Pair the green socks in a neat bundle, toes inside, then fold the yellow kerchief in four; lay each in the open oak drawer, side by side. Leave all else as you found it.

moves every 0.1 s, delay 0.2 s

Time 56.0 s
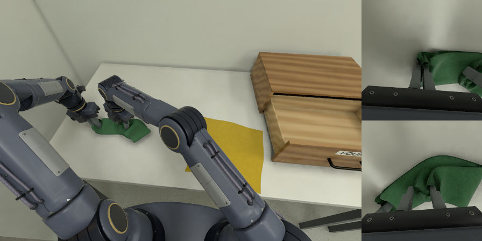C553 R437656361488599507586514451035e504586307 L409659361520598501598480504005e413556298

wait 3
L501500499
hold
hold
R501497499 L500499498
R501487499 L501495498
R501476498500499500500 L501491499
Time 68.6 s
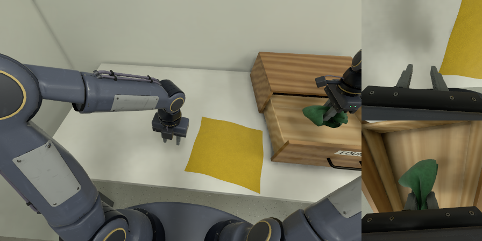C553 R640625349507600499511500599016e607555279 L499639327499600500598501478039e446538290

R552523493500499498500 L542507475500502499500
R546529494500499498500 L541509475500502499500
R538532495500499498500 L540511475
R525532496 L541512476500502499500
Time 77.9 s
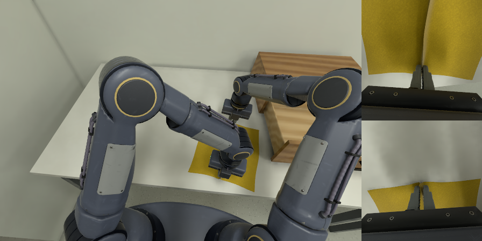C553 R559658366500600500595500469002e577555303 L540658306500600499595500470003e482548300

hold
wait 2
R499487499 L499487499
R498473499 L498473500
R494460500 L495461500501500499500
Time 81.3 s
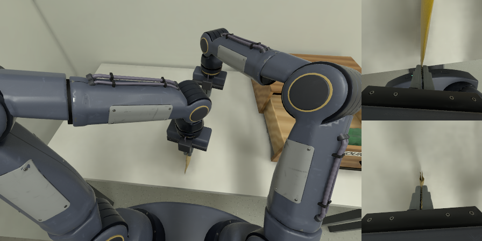C553 R527623371500600500595500469002e561550301 L508624311501600500595499469003e443535280

hold
hold
hold
R494500507500498500500 L499500505500498500500
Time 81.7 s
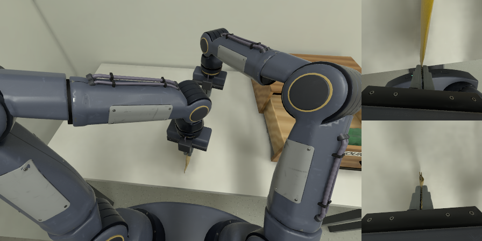C553 R527623371500600500595500469002e561550301 L508624311501600500595499470003e443535280

R487501514500496500500 L499501511500496501500
R486505516500494501500 L499504513500494501500
R492510513501493501500 L502508511501494502500
R503517506501495502500 L509516504501496502500
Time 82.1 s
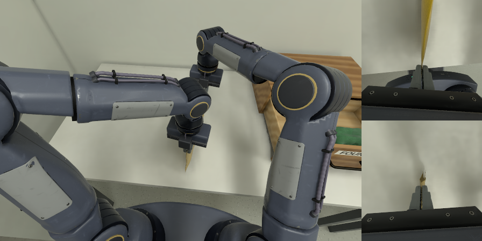C553 R523624375500600500597500474002e558554306 L508625315500600500597500475003e444535282

R513523499501498503500 L516523497501498503500
R521526495502500506500 L521527494501500506500
R524526493502500508500 L524527493502500508500
R527525492502500509500 L527526492503500508500
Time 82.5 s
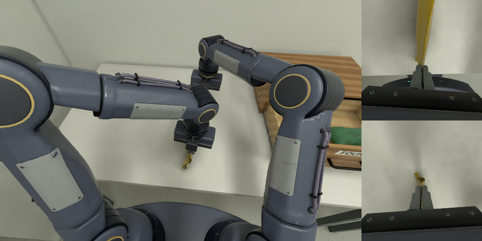C553 R527634377495600501598505478002e563555307 L514634316494600501597506478003e454537289

R528524492502500509500 L528524492503500508500
R526522493502500509500e533505495 L527522493502500509500
R525521494502500509500 L525521493502500509500
R524520494502500509500 L523520494502500509500
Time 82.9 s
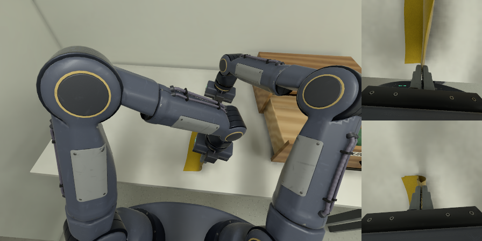C553 R539645374482598504596519479002e576556305 L525645313481598504596520479003e474542296

R522518493503500509500 L521519494502500508500e539520505
R522517494503500509500 L522518494503500508500e539522503
R522516494502500509500 L522517494503500508500
R520515494502500509500 L520516494502500508500
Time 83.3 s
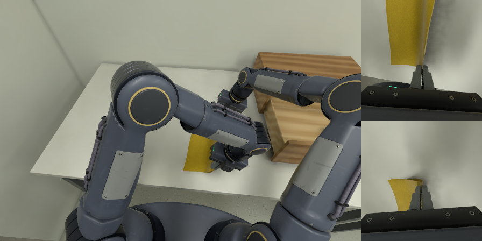C553 R549653372468595507592532480002e588559302 L535653311468594507592533480003e492551298

R518513495502500508514 L518514494502500507510
R512507496501500504511 L512507496501500504500
R506502497500500501523 L506502498500501501523
R503498499 L503499499
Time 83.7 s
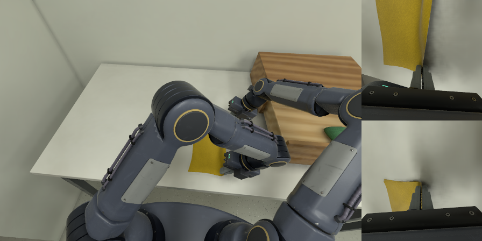C553 R556659370459591509588542481004e596563300 L543659309458590509588543481003e504559296

R505499498 L503498498500500500500
R504498498 L508500497
R504498498 L507501497
R506499498 L506500497
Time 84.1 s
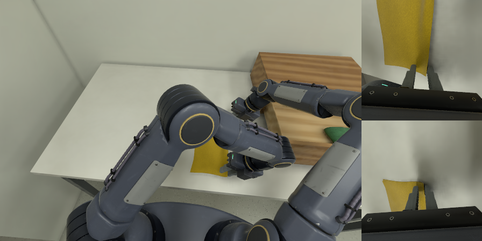C553 R558658370458590509588543481023e598563300 L544658309457590509588544481024e506560296

R505498498 L505498497
R503489499 L503490498
R500480498501498500504 L500481500500502499504
R499476495504489498500 L493478505498512496500
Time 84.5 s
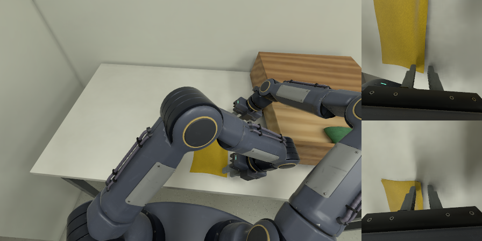C553 R560656369459591509588542480025e598562298 L546656308458590509588543480026e506560295

R502479491506479496504 L486480510496522493507
R504483486507475495500 L478484517495526492500
R506488482508475495500 L472489523496526492500
R506491478508477496500 L469492526496525493500
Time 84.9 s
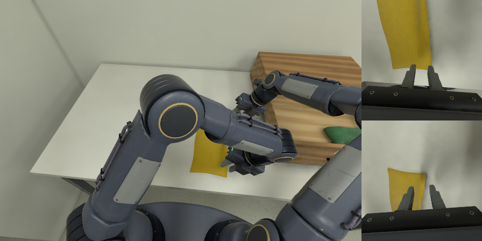C553 R561648366461592506592539506033e598558294 L541648313469594514583534456026e494551297

R506493478507478496507 L469494526496524493515
R505495477507476495500 L472496528495525493500
R503496476508474495500 L474497530495528492500
R499499474510469494500 L479499531494534490500
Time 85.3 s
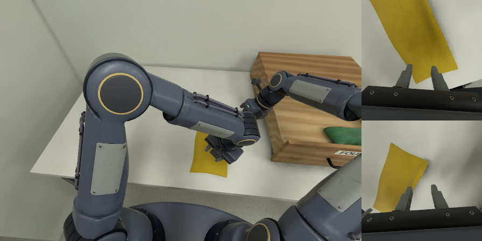C553 R564645357465594504585530542040e600555286 L529646324485598517564522426041e473546302

R492502474511464493500 L485502530493539489500e450512523
R483507474511462492500 L489505530493541488500
R476509475511462493500 L491508530493540488500
R474509478510467494500 L493508526494535489500
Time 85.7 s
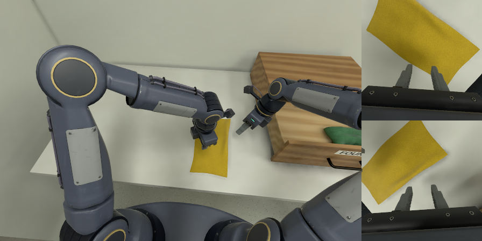C553 R562646346473596503556513582040e600551280 L522647337509599508518507402041e452550310

R479509483508475495500 L496507520496527492500
R487505489505486497500 L498504511498516495500
hold
hold
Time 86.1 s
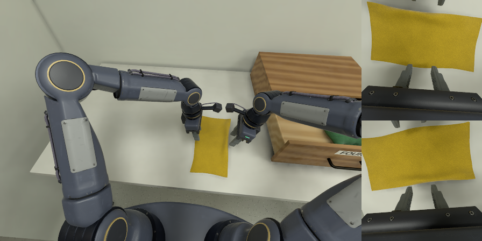C553 R553650339478597505522500598040e599549279 L520650346522597495479500402041e442560319

hold
R498507498499499501500 L499507496500499501500
R496514496 L499514493500498501500
R496517496500498500500 L500516493500498500500
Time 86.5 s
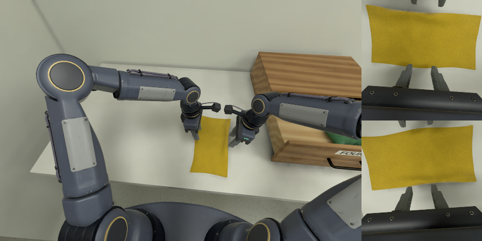C553 R553651339478597505521500598040e599550280 L520651346522598495479500402041e443560320

R496515497 L500515495501498500500
R496513499 L500514497
R496511499e504508510 L501511498
R498507500e504507507 L501507499
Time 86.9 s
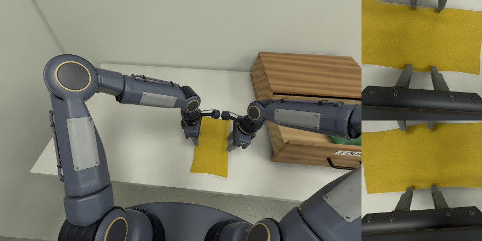C553 R551658338477597504519500598040e599552284 L520658344521598496481500402041e444561321

Re501503504
R500501499 L500502499
R500501499500500500490 L500502499500500500490
R500502499 L500503499
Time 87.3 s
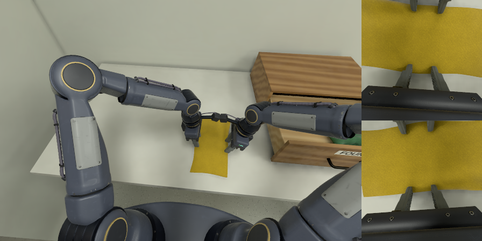C553 R551660338477597504519500598040e600554286 L520660344521598496481500402041e445562322

R500502499500500500490 L500503499500500500490
hold
R500502500500500500490 L500502500500500499490
R500502500500500500490 L500503500500500499490
R501502500500500500490 L500503500501500500490
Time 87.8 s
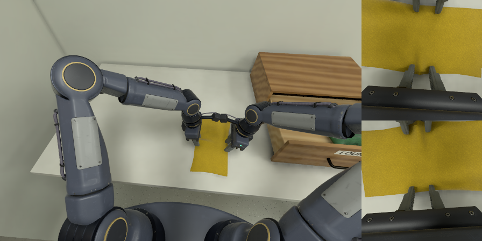C553 R551660338477597504519501598024e601554286 L521660344521598496481500402031e445562322

R500502500501500500490 L500503500501500500490
R500502500501500499494 L499502500500500500490
R500502500500500499494 L499503500500500500490
R501502500500500500500 L499503500500500500494
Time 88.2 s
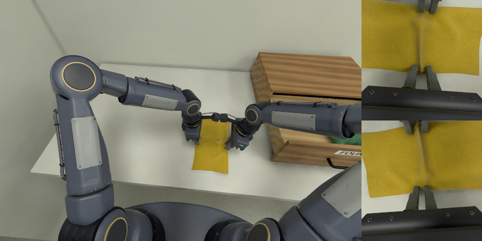C553 R551660338477597504519501598005e600554286 L521660344522598496481500402013e445562322

L499503500500500500495
R500500499 L499501500
R500493499 L499494499
R500485499 L499485499
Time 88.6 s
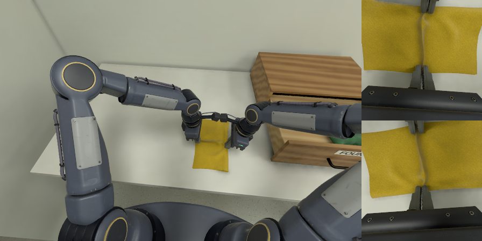C553 R551660338477597504519501598003e601554286 L521660344522598496481500402004e445562322

R500479499 L499479499501500500490
R500480499 L499480499
R500488499 L500487499
hold
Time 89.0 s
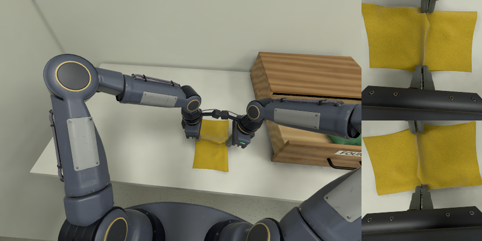C553 R551653338477597504519500598002e600551281 L520653344521598496481500402003e444559319

R499499500
hold
hold
R500499499
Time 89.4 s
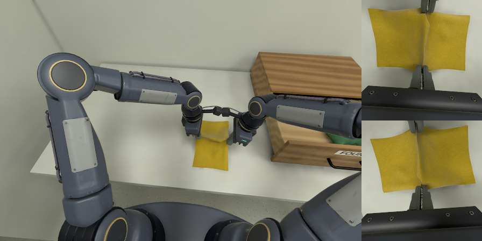C553 R551652338477597504519501598002e599551281 L521651344521598496481500402003e444559319

L499500499
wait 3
R500486500500498500500 L499485498500498500500
R501470501500497500500 L499470497500496500500e493490489
R501457501500495500500 L498457495500495500500
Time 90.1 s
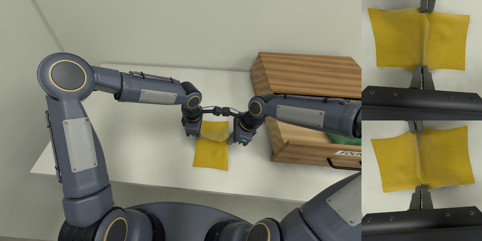C553 R551649338477597503518501598002e599550279 L520650343521598496482500402003e443558317

R501452502500494500500 L498452495500495500500
R500447501500495500500 L497447496500495500500
R498446499500497500500 L496446495500496500500
R494445498 L492444495
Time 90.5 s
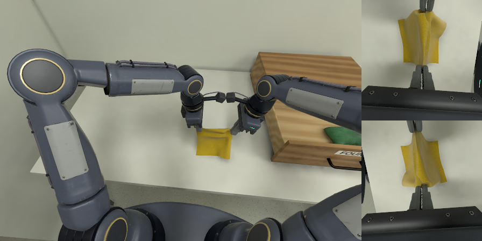C553 R552632339477597502511500599002e598546274 L520632342522598498488500401003e440552312

R490444497 L488444494
R485445495 L484446495
R482449494 L482450495
R483458495 L483457496
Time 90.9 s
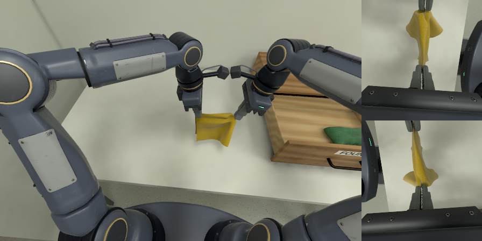C553 R547606338477597502509500600002e593541265 L516606340522597498491500400003e436544299

R487469495 L486468496
R493483497 L493484498
L497494499
hold
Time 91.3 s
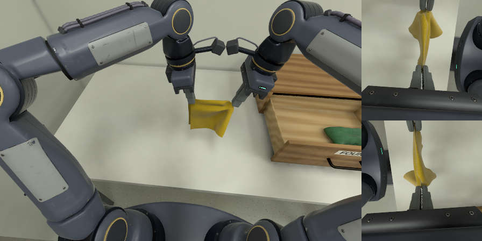C553 R542592336477597502509500600002e591540265 L510592338522597498491500400003e434542294

R500500499 L500500499
hold
B500498500
B500492500
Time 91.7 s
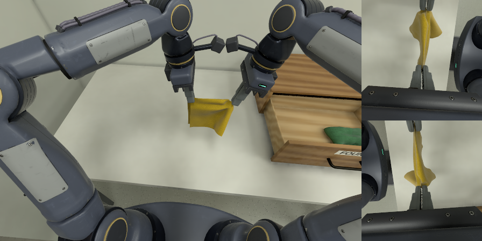C553 R542592336477597502510501600002e591540265 L510592338522598498491500400003e434542294

B500482500
B500472500
B500462500
B500454499
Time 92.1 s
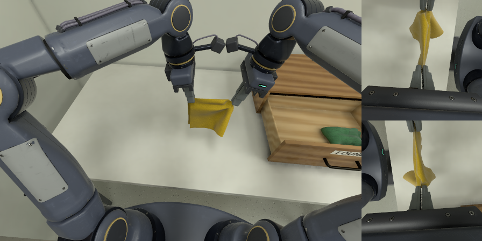C553 R542592336477597502509501600002e591540265 L510592338522597498491500400003e435542294

B500446499
B500441500
B501436500
B500433499
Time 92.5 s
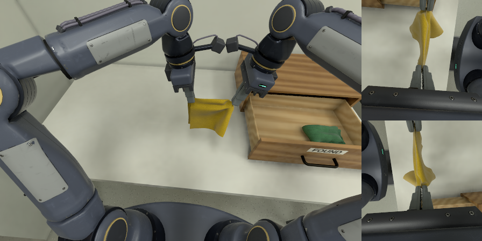C553 R542592336477597502510501600002e588540266 L510592338522597498491500400003e431542294

B500431499
B500430500
B500432500
B500435500
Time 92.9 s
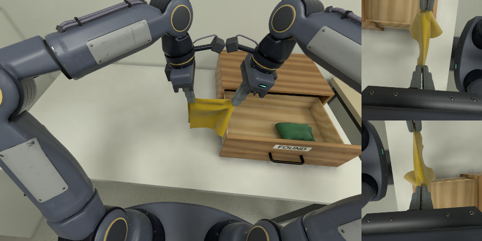C553 R542592336477597502510501600002e587540266 L510592338522597498491500400003e430542294

B500439499
B500446499
B500454500
B500462500
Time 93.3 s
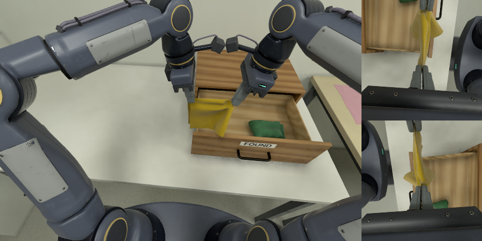C553 R542592336477597502509501600002e590540265 L510592338522598498491500400003e434542294

B500470500
B500480500
B500490500
hold
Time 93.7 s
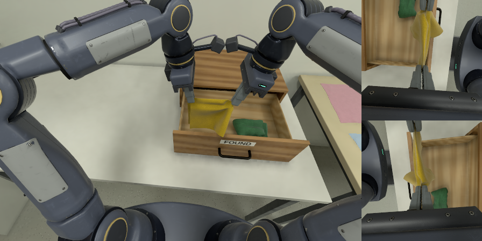C553 R542592336477597502510501600002e590540265 L510592338522598498491500400003e433542294

hold
hold
hold
hold
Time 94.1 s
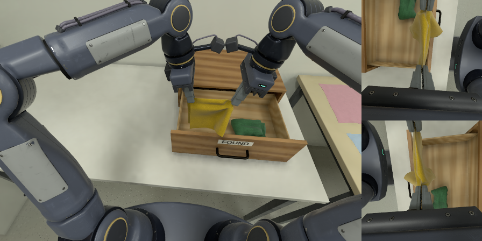C553 R542592336477597502509501600002e591540265 L510592338522597498491500400003e434542294

hold
hold
hold
hold
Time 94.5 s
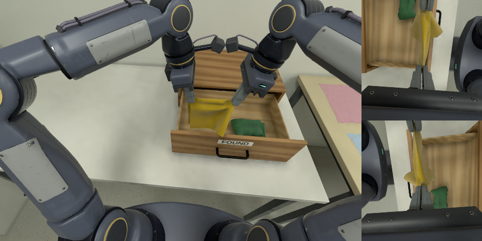C553 R542592336477597502510501600002e591540265 L510592338522598498491500400003e434542294

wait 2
R501512499 L501512499
R502526499 L502526499
R503537500 L503537500
R503543500501499499500 L503543501
R503545500 L502545502
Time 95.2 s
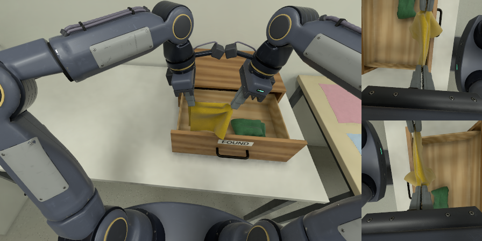C553 R542599336477597502509501600002e592540266 L511599339522598498491500400003e434543295

R503543502 L502543503
R502539506 L501539506
R501537511 L501537510
R501533517501500500500 L501534517
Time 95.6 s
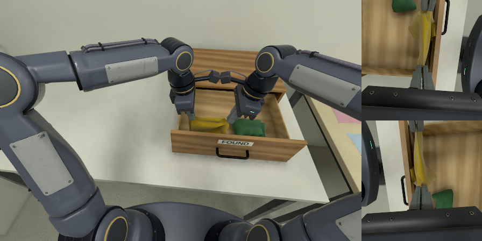C553 R544619337478597502508500600002e594543271 L512619340522598498491500400003e435546301

R502530523502500500500 L502530524502500499500
R503526528 L502525528
R503523530502500499500 L502522530503499500500
R503521529503500499500 L503521529503499500500
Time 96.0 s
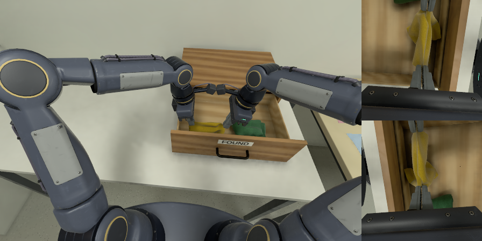C553 R544631344477597503508499600002e595547279 L513632347522597499491501400003e437550308

R503520527 L503520527503500500500
R503519525503500500500 L502519525
R502517524503500500500 L502518524502500500500
R502517524 L502517524503500499500e505518517
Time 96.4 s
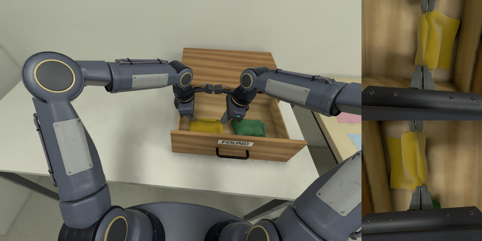C553 R546642358478597505508496600002e595556293 L514642361522597502491504400003e441559318

R502516524502500499500e500519520 L502516524503500499500
R502515523503500499500 L501516523502500500500
R503513519 L501513519502500500500
R501508511 L501507511
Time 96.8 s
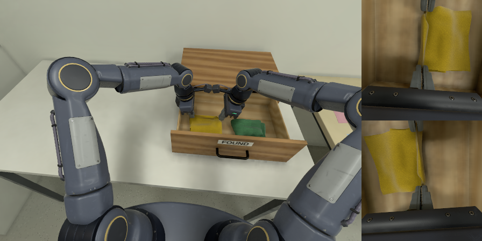C553 R546650369478597508508493599002e595563302 L515650372523597505491507401003e444566324

L500502503
hold
hold
hold
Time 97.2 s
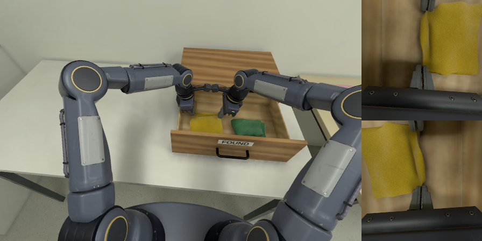C553 R547653373479597510508492599002e595566304 L515653376523597506491508401003e444568326

hold
R500498501502500500510 L500499501502500500514
R500498502504500500522 L500498502503500500521
R500498503504500500500 L500498503504500499500
R500498502503500500500 L500499503504500499500
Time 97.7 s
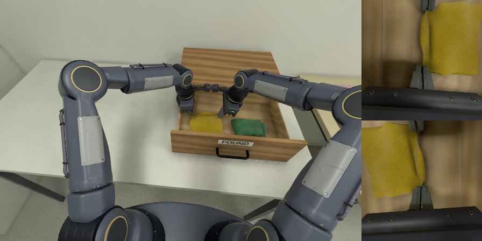C553 R547652374479597512508490599002e595565304 L515653376523597508491510401003e445568326

R500498502503500499500 L500499503504500500500
R500499502504500499500 L500497502504500500500
R500498503504500500500 L500497502504500500500
R500496503503501500500 L499496502503500500500
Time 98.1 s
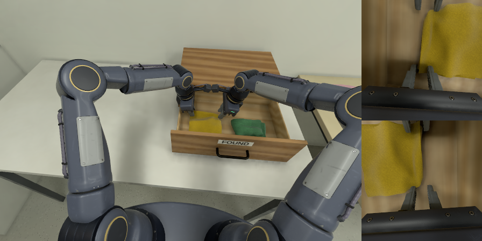C553 R547652375479596517508484598024e595564302 L516652378524596514491516402024e444566325

R500486501 L500487501
R499475498501500500504 L500476498500500500504
R500466495499500499500 L499467496499500500500
R501461493497500498515 L497461494497499501515
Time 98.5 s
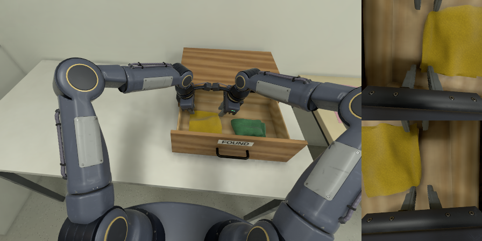C553 R547647376479596520509481598024e595561300 L515647379524596516491519402024e444564323

R503455490493500498500 L494454491494499504500
R506450486491500497519 L491449487492500505523
R510448482492500497500 L487448484492500504500
R512448477493500498512 L482449479494500504512
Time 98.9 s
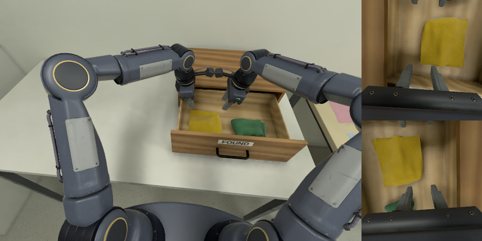C553 R549628372483598512508489599051e592556295 L513628375520598509491511401052e444558318

R517453471494500498500 L476453475495500503500
R520459468495500498507 L473459474496500502506
R520468472496500499500 L474468477496500502500
R516479478497500499500 L480479481497500502500
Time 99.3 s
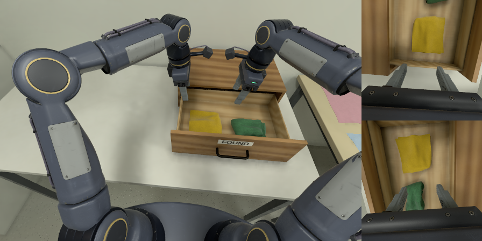C553 R556608361486599504508497600070e592548285 L504608366516599502491503400071e440550309

R509490488 L489490489
hold
R500500499
hold
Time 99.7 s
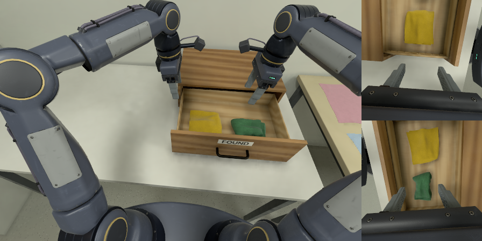C553 R560602356486599501508500600070e593546280 L499602361514599499491500400071e437547304

hold
L499499499
hold
hold
